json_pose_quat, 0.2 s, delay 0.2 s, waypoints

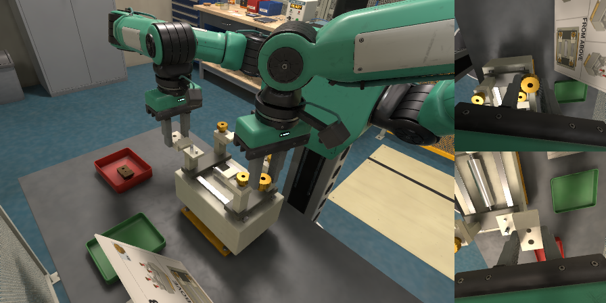R 489 -130 286, 0 0 -100, 100 -5 0, 33. L 481 112 329, 0 0 -100, 95 -31 0, 29. Base. Camera 772 279 631, -59 -52 -61, -70 71 7
{"right": {"position": [0.489, -0.130, 0.286], "rotation": [0.003, 0.725, 0.689, 0.001], "gripper": 0.033}, "left": {"position": [0.481, 0.112, 0.329], "rotation": [0.001, -0.810, -0.586, 0.001], "gripper": 0.029}, "base": [0.000, 0.000, 0.000]}

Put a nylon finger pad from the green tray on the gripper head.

{"right": {"position": [0.445, -0.126, 0.278], "rotation": [-0.001, 0.721, 0.693, -0.002], "gripper": 0.023}, "left": {"position": [0.482, 0.112, 0.328], "rotation": [0.002, -0.812, -0.584, 0.001], "gripper": 0.000}, "base": [0.000, -0.001, 0.000]}
